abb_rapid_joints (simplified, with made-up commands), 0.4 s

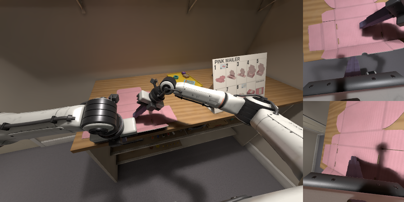R joints 69 36 -72 95 -97 59 -123, 540 -27 837, 23 57 -79, 0 -81 -59, 0. L joints 83 23 -85 122 67 -96 95, 401 38 854, 33 -3 -94, -3 -100 2, 0. Torso joints 280. Base. Head -14 40. Camera 150 -21 1259, 74 -19 -64, -25 -97 0
T_ROB_R: MoveAbsJ [68.7,36.3,-72.4,94.9,-97.4,58.8,-122.8], v10, fine, tool0;
T_ROB_R: g_MoveTo 0.0;
T_ROB_L: MoveAbsJ [83.3,23.4,-85.1,122.1,66.6,-95.7,94.9], v10, fine, tool0;
T_ROB_L: g_MoveTo 0.0;
Set_torso [279.7];
Set_base [0.0,0.0,0.0];
Set_head [-14.3,40.2];

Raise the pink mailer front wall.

T_ROB_R: MoveAbsJ [68.0,35.5,-73.3,94.1,-97.5,59.2,-122.9], v40, fine, tool0;
T_ROB_L: MoveAbsJ [82.9,28.9,-77.3,106.5,81.0,-87.1,75.3], v200, fine, tool0;
Set_torso [277.8];
Set_base [0.1,0.0,0.0];
